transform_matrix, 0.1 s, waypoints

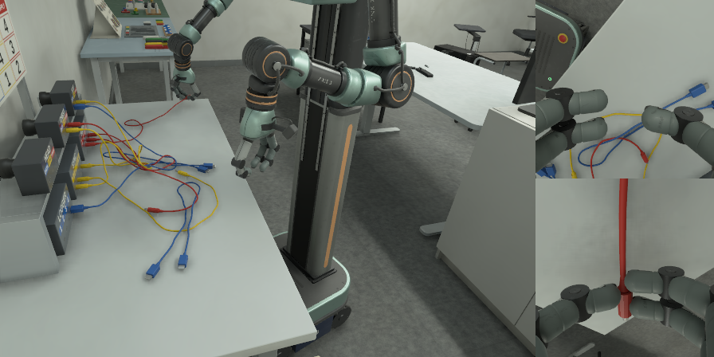R 154 -548 32, -14 -25 -96, 57 -81 12, 4, tips 0 -12 129, 12 8 129, -12 11 131. L 352 272 172, 8 -1 -100, 92 39 7, 24, tips 0 21 129, 12 -20 131, -12 -20 130. Base. Camera 715 838 580, -49 -69 -53, -83 56 5
right matrix: 0.806 0.574 -0.143 0.154 0.533 -0.810 -0.246 -0.548 -0.257 0.122 -0.959 0.032; gripper: 0.004; thumb: 0.000 -0.012 0.129; index: 0.012 0.008 0.129; middle: -0.012 0.011 0.131
left matrix: -0.392 0.916 0.084 0.352 0.919 0.394 -0.010 0.272 -0.042 0.074 -0.996 0.172; gripper: 0.024; thumb: 0.000 0.021 0.129; index: 0.012 -0.020 0.131; middle: -0.012 -0.020 0.130
base: 0.000 0.000 0.000

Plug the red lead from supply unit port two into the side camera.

right matrix: 0.809 0.570 -0.143 0.159 0.529 -0.813 -0.243 -0.547 -0.255 0.120 -0.959 0.062; gripper: 0.000; thumb: 0.000 0.001 0.121; index: 0.012 -0.001 0.125; middle: -0.012 -0.002 0.124
left matrix: -0.402 0.912 0.085 0.352 0.915 0.404 -0.011 0.273 -0.044 0.073 -0.996 0.171
